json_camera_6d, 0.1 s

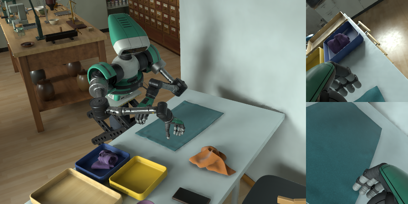R 103 175 1769, 1 90 43, 65 -33 68, 46, tips 15 16 124, 21 77 125, 4 77 125, -12 77 122, -28 80 109. L -61 102 1922, 1 90 43, 64 -34 69, 46, tips 15 -16 124, 21 -77 126, 4 -77 125, -13 -77 122, -28 -80 110. Base. Camera 1075, -6 -88 -47
{"right": {"position": [0.103, 0.175, 1.769], "rotation": [-0.757, -0.273, 0.593, 0.653, -0.334, 0.680], "gripper": 0.046, "thumb": [0.015, 0.016, 0.124], "index": [0.021, 0.077, 0.125], "middle": [0.004, 0.077, 0.125], "ring": [-0.012, 0.077, 0.122], "little": [-0.028, 0.080, 0.109]}, "left": {"position": [-0.061, 0.102, 1.922], "rotation": [-0.766, -0.266, 0.585, 0.643, -0.335, 0.689], "gripper": 0.046, "thumb": [0.015, -0.016, 0.124], "index": [0.021, -0.077, 0.126], "middle": [0.004, -0.077, 0.125], "ring": [-0.013, -0.077, 0.122], "little": [-0.028, -0.080, 0.110]}, "base": [0.000, 0.000, 0.000]}

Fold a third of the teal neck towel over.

{"right": {"position": [0.105, 0.176, 1.771], "rotation": [-0.757, -0.271, 0.594, 0.653, -0.330, 0.682], "gripper": 0.046, "thumb": [0.015, 0.016, 0.124], "index": [0.021, 0.077, 0.125], "middle": [0.004, 0.077, 0.125], "ring": [-0.012, 0.078, 0.122], "little": [-0.028, 0.080, 0.109]}, "left": {"position": [-0.070, 0.108, 1.919], "rotation": [-0.760, -0.271, 0.591, 0.650, -0.328, 0.685], "gripper": 0.046, "thumb": [0.015, -0.016, 0.124], "index": [0.021, -0.077, 0.126], "middle": [0.004, -0.078, 0.125], "ring": [-0.013, -0.078, 0.122], "little": [-0.028, -0.080, 0.110]}, "base": [0.000, 0.000, 0.000]}
